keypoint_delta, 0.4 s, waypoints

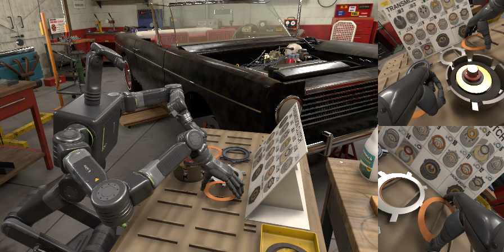R 96 597 802, 1 100 1, 98 0 -18, 96, tips 15 -18 120, 21 114 120, 4 113 122, -13 109 120, -28 103 103. L 15 586 1054, -8 95 -29, -96 0 28, 0, tips 17 -40 106, 19 -50 107, 7 -44 68, -10 -41 60, -21 -41 55. Base. Camera 642, -1 40 92, 100 3 0

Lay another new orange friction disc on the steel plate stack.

R514498549501500500501499503t500506502i500493503m500497501r500500500l500501499 L500500500t501498499i501502499m500500501r499501501l500500500 B500500500
